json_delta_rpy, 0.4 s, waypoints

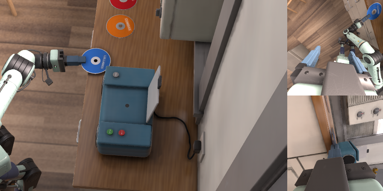R 485 9 728, 78 -63 0, 0 0 100, 1. L 300 267 1112, 0 0 -100, 0 -100 0, 94. Camera -53 -866 2348, 34 33 -88, 75 -66 4

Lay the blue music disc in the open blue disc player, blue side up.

{"right": {"position": {"x": 16.0, "y": -31.2, "z": 136.0}, "rotation": {"roll": 0.1, "pitch": 0.1, "yaw": -1.8}, "grip": 0.00}, "left": {"position": {"x": 0.0, "y": 0.0, "z": 0.1}}}
